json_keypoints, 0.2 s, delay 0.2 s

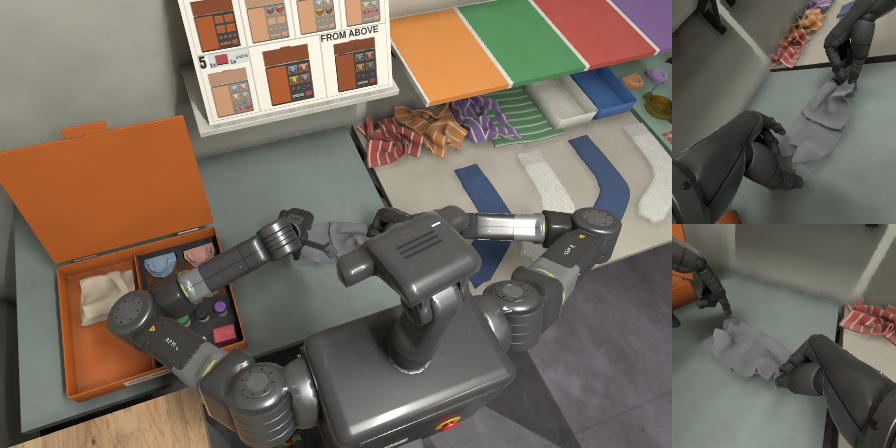R 384 -144 841, -4 50 -86, 100 9 0, 0, tips 14 42 126, 16 53 126, 6 45 63, -10 43 56, -22 42 51. L 412 36 885, 3 -1 -100, -81 58 -3, 52, tips 15 -5 126, 19 -91 127, 5 -54 108, -12 -58 112, -25 -65 106. Base. Camera -114 215 1901, 46 -23 -86, -34 -94 7
{"right": {"points": [388.7, -203.9, 944.8, 373.6, -144.7, 841.0, 393.5, -142.9, 841.0], "thumb": [14.2, 41.9, 125.6], "index": [16.5, 53.3, 126.1], "middle": [6.5, 44.8, 62.9], "ring": [-10.4, 43.1, 55.6], "little": [-21.8, 41.8, 50.6]}, "left": {"points": [409.2, 37.1, 1004.6, 383.1, 56.5, 883.6, 441.9, 14.7, 885.7], "thumb": [15.1, -5.3, 126.1], "index": [18.6, -91.3, 127.1], "middle": [4.5, -53.6, 108.1], "ring": [-12.2, -58.0, 111.6], "little": [-25.3, -64.9, 106.3]}, "base": [0.0, 0.0, 0.000]}

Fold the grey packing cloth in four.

{"right": {"points": [388.9, -204.0, 944.7, 373.4, -144.8, 840.9, 393.9, -143.0, 840.9], "thumb": [16.4, 59.2, 119.8], "index": [19.1, 35.6, 119.4], "middle": [6.5, 44.8, 62.8], "ring": [-10.6, 42.8, 55.7], "little": [-21.4, 41.7, 50.5]}, "left": {"points": [409.3, 37.0, 1004.6, 375.3, 62.0, 883.3, 449.7, 9.1, 886.0], "thumb": [15.1, 11.4, 123.2], "index": [15.7, -104.9, 123.7], "middle": [5.9, -43.6, 75.1], "ring": [-9.6, -40.2, 68.3], "little": [-21.9, -39.1, 62.4]}, "base": [0.1, 0.0, 0.000]}
